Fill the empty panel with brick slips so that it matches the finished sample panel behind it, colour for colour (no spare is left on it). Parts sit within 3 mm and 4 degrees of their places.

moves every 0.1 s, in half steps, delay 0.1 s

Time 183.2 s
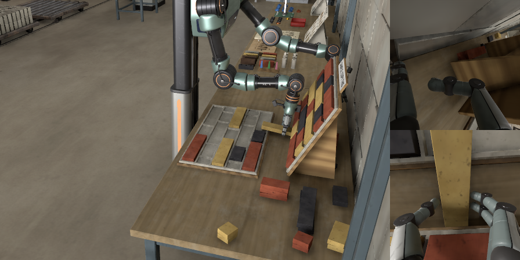C528 R608727668491600504527498596058t500462645i512537646m488537646e538669688 L675699703498564423440438450054t500472607i512406636m488397628e604646777

R465494511499500495500
R458492514496500491500
R449492518496500488500
R446490519496500488500
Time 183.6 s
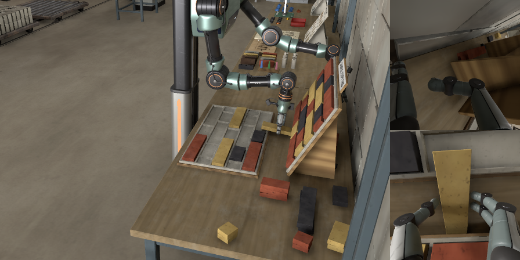C528 R601726670497600502527499596058t500462645i512537646m488537646e530670692 L675699703498564423440438450054t500472607i512406636m488397628e604646777

R447490517497500489500
R454494514496500491500
R463498510498500492500
R471498508499500495500
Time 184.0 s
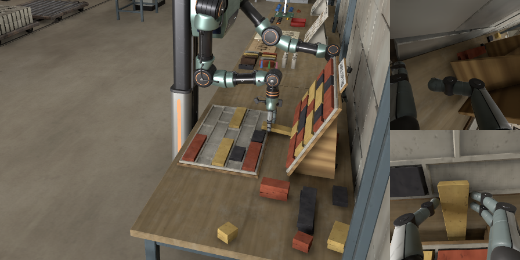C528 R592724673504600500527499596058t500462645i512537646m488537646e516671698 L675699703498564423440438450054t500472607i512406636m488397628e604646777

R484498504499500497500
hold
R499498502
hold
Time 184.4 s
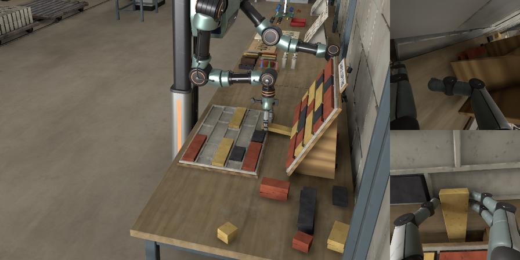C528 R589724674506600500527499596058t500462645i512537646m488537646e511670700 L675699703498564423440438450054t500472607i512406636m488397628e604646777

Rt500504500i500496500m500496500
Rt500508500i500493500m500493500
Rt500508499i500494499m500494499 L496498502
Rt500502500i500498500m500498500
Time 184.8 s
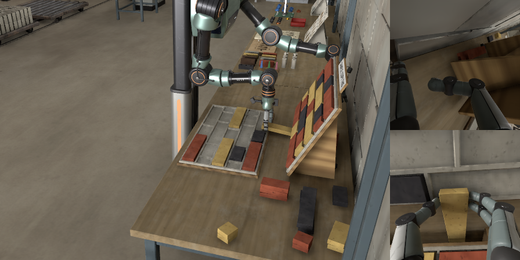C528 R589724674506600500527499596050t500466645i512533646m488533646e511670700 L675699703498564423440438450054t500472607i512406636m488397628e604646777

Rt500499500m500499500
Rt500511498i500492499m500492499
Rt500523494i500483496m500483496
Rt500530490i500477494m500477494
hold
Rt500529489i500477493m500476493
hold
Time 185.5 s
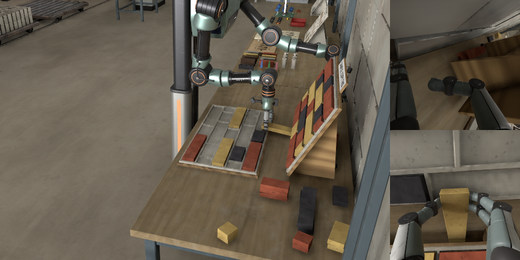C528 R589724674506600500527499596044t500470645i512530646m488530646e511670700 L675699703498564424440438450054t500472607i512406636m488397628e604646777

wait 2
R505496499
R512494496500498500500
R520494494
R523496493
R529496492
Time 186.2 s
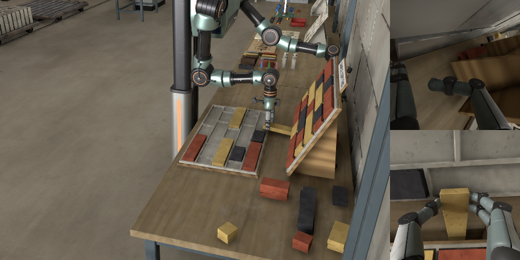C528 R591724673506600500526498597044t500470645i512530646m488530646e513670699 L675699703498564424440438450054t500472607i512406636m488397628e604646777

R531496491
R531498491
R530500493499500497500
R525506494499500495500
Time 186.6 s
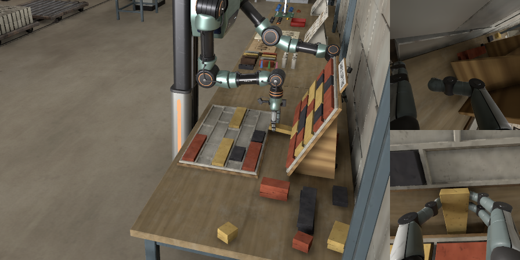C528 R598724671506600500526499597044t500470645i512530646m488530646e520671696 L675699703498564424440438450054t500472607i512406636m488397628e604646777

R518510497498500492500
R514512497497500489500
R513512498497500489500
R514510497496500491500
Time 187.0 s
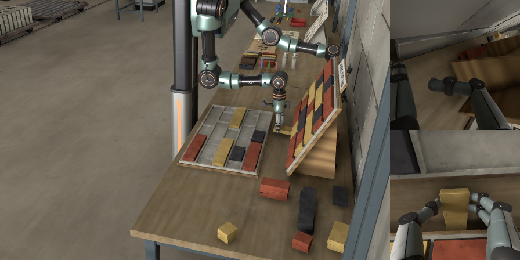C528 R602726670510600499526498597044t500470645i512530646m488530646e521671695 L675699703498564424440438450054t500472607i512406636m488397628e604646777

R515504495
R515500495
R514498497
R508498498
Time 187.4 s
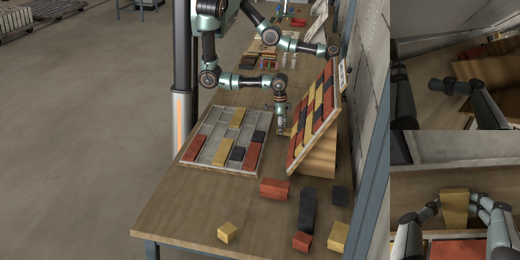C528 R606728669515599497526499597044t500470645i512530646m488530646e522671695 L675699703498564423440438450054t500472607i512406636m488397628e604646777

hold
hold
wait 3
R498496503
hold
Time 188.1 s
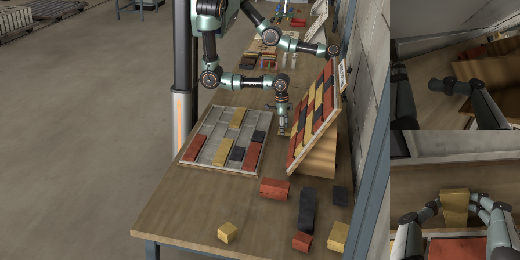C528 R607728669515599497526499597044t500470645i512530646m488530646e523671694 L675699703498564424440438450054t500472607i512406636m488397628e604646777

hold
hold
R500498500
R504498498
R508496498
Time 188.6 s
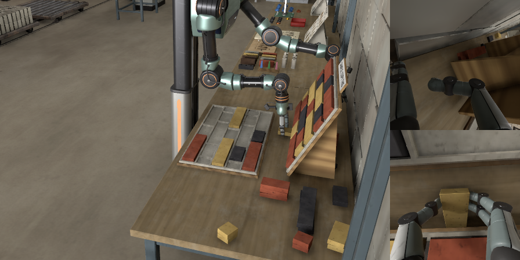C528 R607728669515599497526499597044t500470645i512530646m488530646e523671695 L675699703498564424440438450054t500472607i512406636m488397628e604646777

R511496497
R511496497
R511496497
R511498497
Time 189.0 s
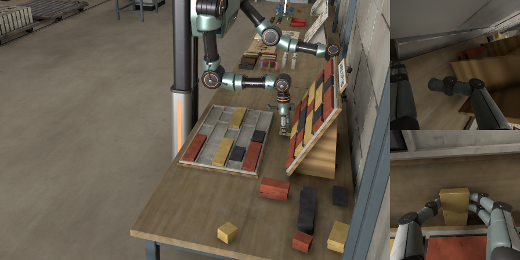C528 R609728668515599497526499597044t500470645i512530646m488530646e525671694 L675699703498564423440438450054t500472607i512406636m488397628e604646777

R512498496
R509496496
R505496499
hold
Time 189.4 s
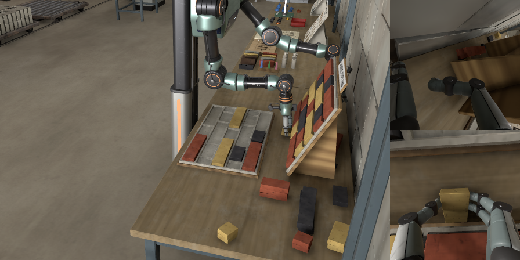C528 R612728668515599497526499597044t500470645i512530646m488530646e528671693 L675699703498564423440438450054t500472607i512406636m488397628e604646777

hold
hold
R496496495
R496498491
R494498487
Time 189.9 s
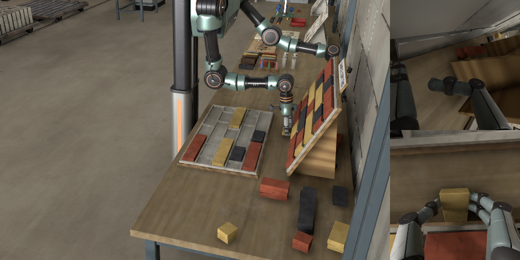C528 R612728667515599497526499597044t500470645i512530646m488530646e528671692 L675699703498564423440438450054t500472607i512406636m488397628e604646777

R493498484
R493496484
R494498487
R496498491
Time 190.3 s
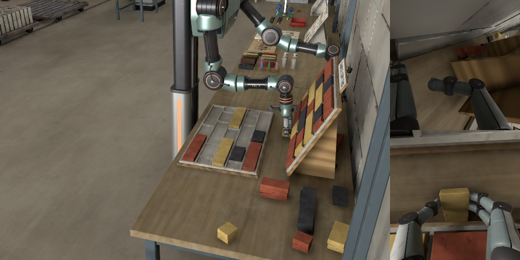C528 R611728665515599498525499597044t500470645i512530646m488531646e527671690 L675699703498564423440438450054t500472607i512406636m488397628e604646777

hold
R498496499
hold
R497496501
R490498501
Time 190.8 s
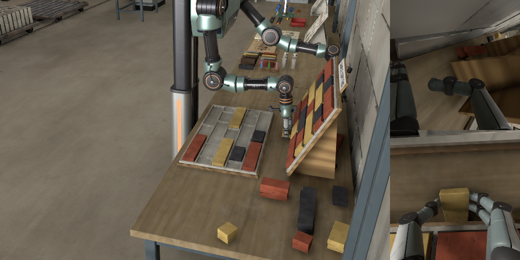C528 R611728664515599497525499597044t500470645i512530646m488531646e527671688 L675699703498564423440438450054t500472607i512406636m488397628e604646777

R481498500
R468500495500506500500
R461498488498510499500
R455498475498512499500
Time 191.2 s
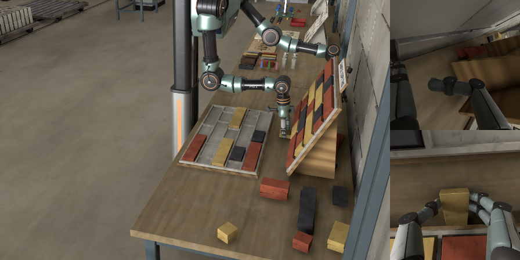C528 R607729663515599497527499596044t500470645i512530646m488530646e523671688 L675699703498564423440438450054t500472607i512406636m488397628e604646777

R457498462500514500500
R461498448500516500500
R467498440500518500500
R470498435500518500500
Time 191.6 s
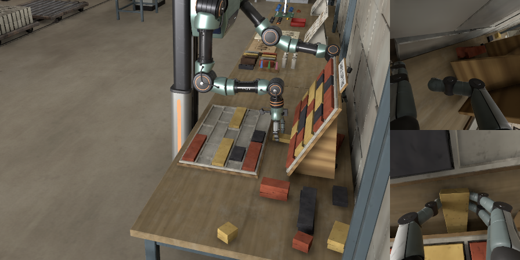C528 R599729654515599495536499593044t500470645i512530646m488530646e515671681 L675699703498564423440438450054t500472607i512406636m488397628e604646777

R472498434500518500500
R477496441500516500500
R482496454500512500500
R488496467500508500500
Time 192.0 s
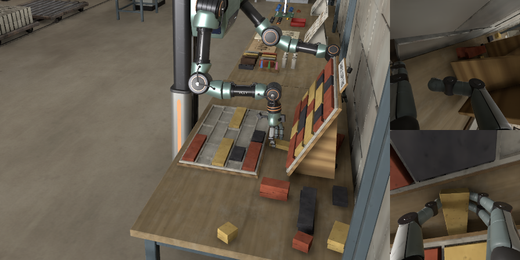C528 R594729641514599494547499588044t500470645i512530646m488530646e510668667 L675699703498564424440438450054t500472607i512406636m488397628e604646777

R491496480500506500500
R495494492
hold
R499496502
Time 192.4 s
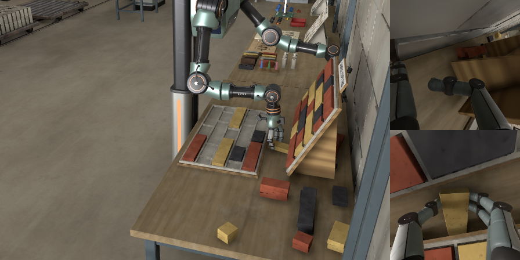C528 R592729637514599494550498587044t500470645i512530646m488530646e508666662 L675699703498564424440438450054t500472607i512406636m488397628e604646777

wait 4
R501496503
hold
R499496502
hold
hold
R497496498501502498500
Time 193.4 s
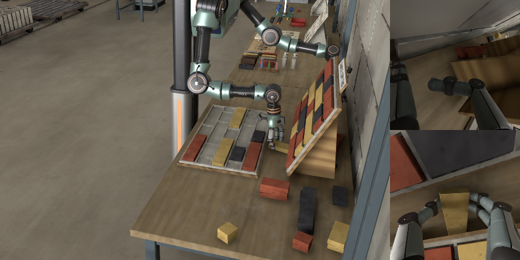C528 R593729637514599494550498587044t500470645i512530646m488530646e509666662 L675699703498564424440438450054t500472607i512406636m488397628e604646777

R495496492505504496500
R495494485508506495500
R494494482510508495500
R497494482511508493500
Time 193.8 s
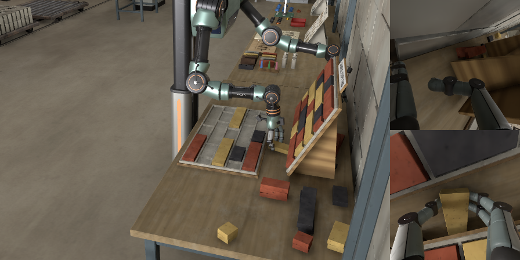C528 R592728635516599497552494585044t500470645i512530646m488530646e507665658 L675699703498564424440438450054t500472607i512406636m488397628e604646777

R498496485510508492500
R503494488509508494500
R508494491
R511494490
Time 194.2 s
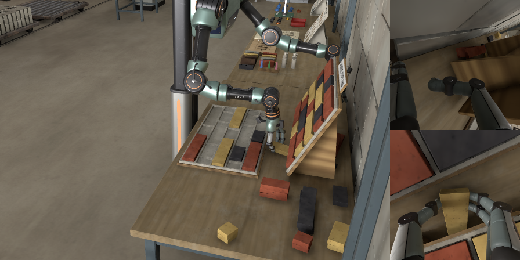C528 R593728632521598503556486581044t500470645i512530646m488530646e505662652 L675699703498564424440438450054t500472607i512406636m488397628e604646777

R511496493
R510496495
R511496497
hold
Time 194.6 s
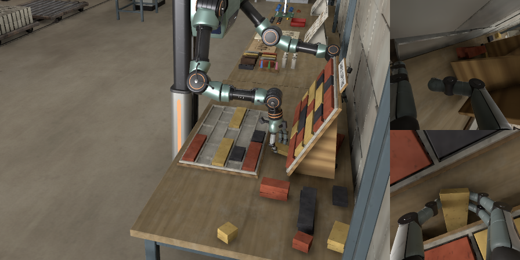C528 R595728630521598503557486581044t500470645i512530646m488530646e508662651 L675699703498564424440438450054t500472607i512406636m488397628e604646777

hold
hold
R500498504501498498500
R502498508502496497500
R503498511501492498500
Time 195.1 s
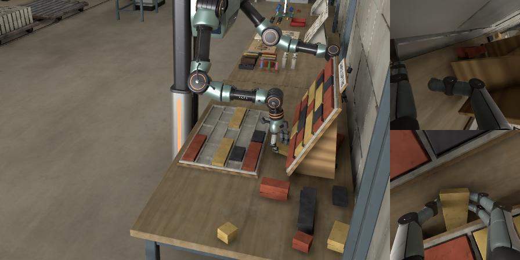C528 R596728630521598503556485582044t500470645i512530646m488530646e509662651 L675699703498564424440438450054t500472607i512406636m488397628e604646777

R503496511500486500500
R504496512500484500500
R504496512501484498500
R504496512501484498500
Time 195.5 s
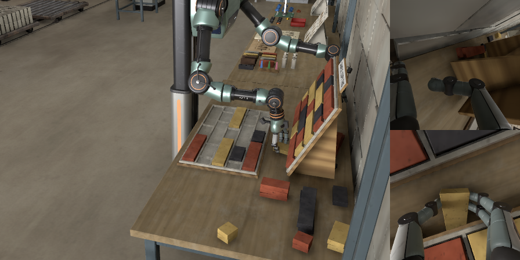C528 R597728632521598506549485586044t500470645i512530646m488530646e510662652 L675699703498564424440438450054t500472607i512406636m488397628e604646777

R504496509498486499500
R503496507498490499500
R501496505500492500500
hold
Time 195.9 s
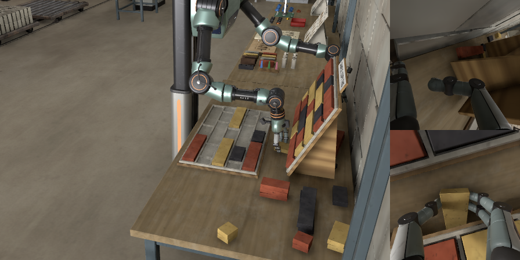C528 R598728633521598507542485589044t500470645i512530646m488530646e511663653 L675699703498564424440438450054t500472607i512406636m488397628e604646777

hold
hold
R501494505500492500500
R505494508500486500500
R508494510501484498500
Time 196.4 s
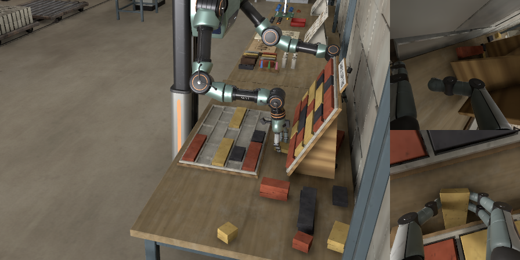C528 R598728633520598508540485590044t500469645i512530646m488529646e511663653 L675699703498564424440438450054t500472607i512406636m488397628e604646777

R508496510501484498500
R510496511498484499500
R509496512498484499500
R509496512500488500500
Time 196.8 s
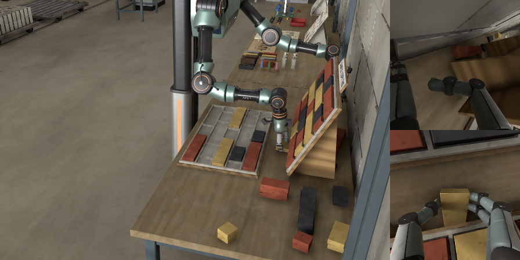C528 R600728634520598509533485593044t500469645i512530646m488529646e513664654 L675699703498564424440438450054t500472607i512406636m488397628e604646777

R507496511500490500500
R507496511
R506496513501492498500
R508496514501492498500
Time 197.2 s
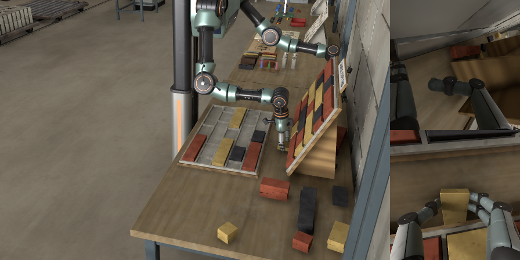C528 R602728636519598510528485595044t500469645i512530646m488529646e515664655 L675699703498564424440438449054t500472607i512406636m488397628e604646777

R508494514500492500500
R507494516500492500500
R505496515
R502496515
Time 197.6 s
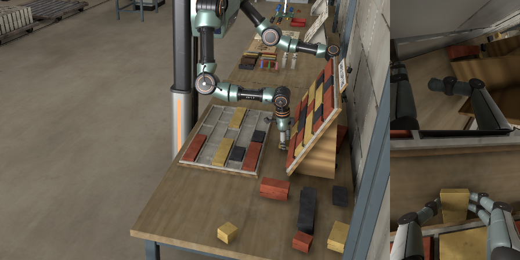C528 R603728638519598511525485596044t500469645i512530646m488529646e517665657 L675699703498564424440438450054t500472607i512406636m488397628e604646777

R502496515
R502496513501494498500
R501496510
hold
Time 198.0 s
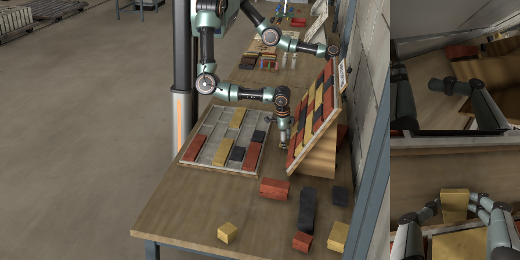C528 R604728640519598511524484596044t500469645i512530646m488529646e518666659 L675699703498564424440438450054t500472607i512406636m488397628e604646777

R500496504500496500500
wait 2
R500496507
R501496510
R503498514
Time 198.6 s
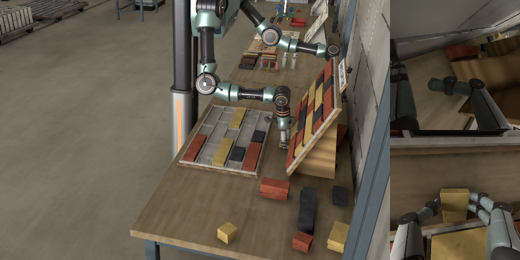C528 R604728640519598511524484596044t500469645i512531646m488529646e518666659 L675699703498564424440438450054t500472607i512406636m488397628e604646777

R502498515
R501496517
R501496517
R502496515
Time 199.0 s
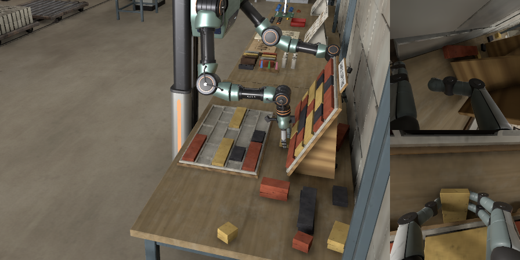C528 R605728643519598511524484596044t500469645i512531646m488529646e518667661 L675699703498564424440438450054t500472607i512406636m488397628e604646777

R502496515
R502496515
R502496515
R502496515
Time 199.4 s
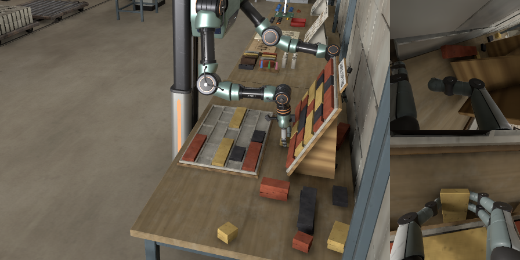C528 R605728645519598511524484596044t500469645i512531646m488529646e519667663 L675699703498564424440438450054t500472607i512406636m488397628e604646777

R502496515
R502496515
R502496515
R502496515
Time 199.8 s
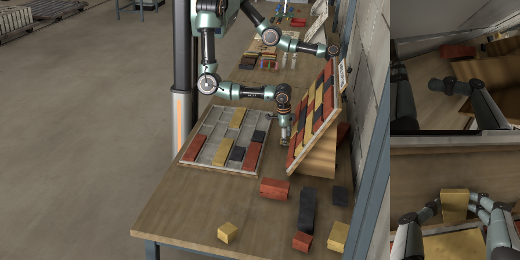C528 R606728647519598511524484596044t500469645i512531646m488529646e520668665 L675699703498564424440438450054t500472607i512406636m488397628e604646777

R502496515
R502496515
R502496515
R501498517
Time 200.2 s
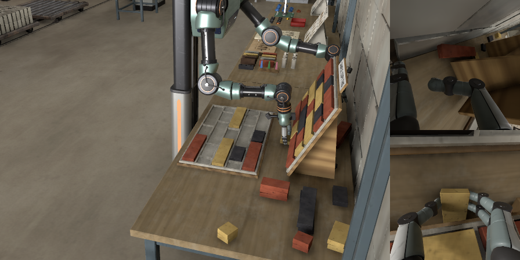C528 R607728650519598511524484596044t500469645i512531646m488529646e520668667 L675699703498564424440438450054t500472607i512406636m488397628e604646777

R501498517
R501496517500496500500
R502496515
R502496515
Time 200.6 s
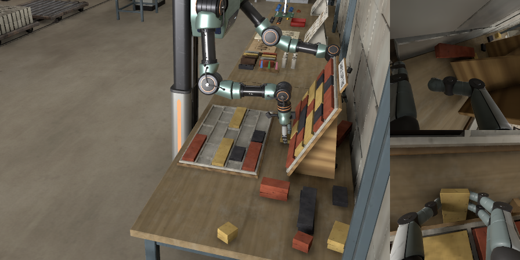C528 R607728652519598511524485596044t500469645i512531646m488529646e521669670 L675699703498564424440438450054t500472607i512406636m488397628e604646777

R502496513
hold
hold
hold
